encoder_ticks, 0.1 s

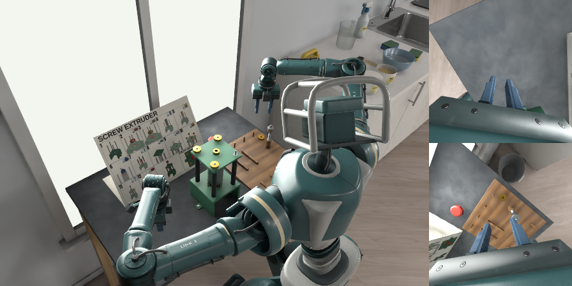R joints 125 49 -124 95 111 -82 78, 483 -284 195, 1 0 -100, -64 -77 0, 42. L joints 115 79 -123 124 -92 80 101, 352 340 85, 1 0 -100, 84 -54 1, 22. Torso joints 356. Base. Camera -268 654 1090, 55 -49 -68, -65 -76 2
3467,2604,640,3126,3313,1111,2930,42,3356,2952,649,3463,1007,2958,3196,22,356,0,0,2048

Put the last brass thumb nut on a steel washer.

3393,2633,645,3105,3260,1150,2879,42,3356,2952,649,3463,1007,2958,3195,22,356,0,0,2048
